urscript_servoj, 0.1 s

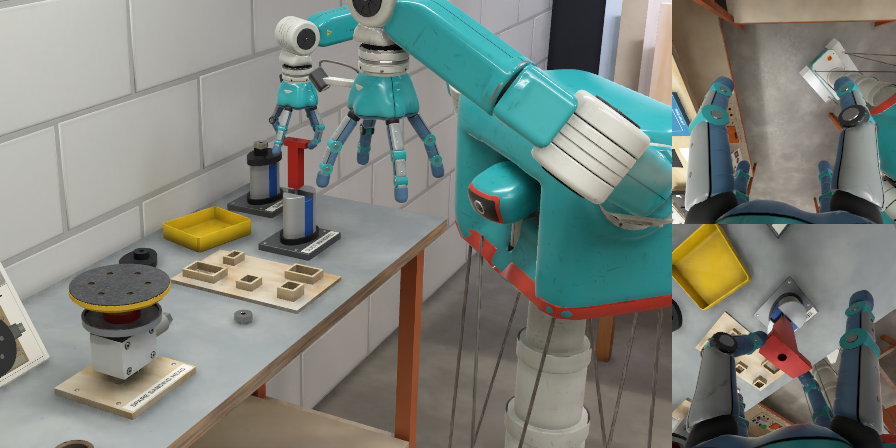R joints 71 114 -72 114 -73 83 59, 323 -525 224, 0 -2 -100, -73 68 -1, 49, tips 0 -32 122, 85 0 117, 0 31 123, -85 0 117. L joints 104 68 -59 94 -65 115 -34, 417 276 419, 0 0 -100, 0 -100 0, 126, tips 0 73 123, 73 0 123, 0 -73 123, -73 0 123. Torso joints 453. Base. Camera 796 1379 801, -26 -90 -36, -96 28 1
servoj([1.2471, 1.9912, -1.2577, 1.9856, -1.2750, 1.4472, 1.0296]) # right
rq_move(155) # right
set_thumb([0.000, -0.032, 0.122]) # right
set_index([0.085, 0.000, 0.117]) # right
set_middle([0.000, 0.031, 0.123]) # right
set_ring([-0.085, 0.000, 0.117]) # right
servoj([1.8078, 1.1932, -1.0375, 1.6341, -1.1293, 2.0130, -0.5889]) # left
rq_move(0) # left
set_thumb([0.000, 0.073, 0.123]) # left
set_index([0.073, 0.000, 0.123]) # left
set_middle([0.000, -0.073, 0.123]) # left
set_ring([-0.073, 0.000, 0.123]) # left
set_torso([0.453])
set_base([0.000, 0.000, 0.0000])

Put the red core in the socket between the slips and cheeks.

servoj([1.2259, 1.9888, -1.2729, 1.9961, -1.2895, 1.4100, 1.0326]) # right
rq_move(185) # right
set_thumb([0.000, -0.004, 0.109]) # right
set_index([0.085, 0.000, 0.118]) # right
set_middle([0.000, -0.009, 0.098]) # right
set_ring([-0.085, 0.000, 0.118]) # right
set_base([0.000, 0.000, -0.0005])
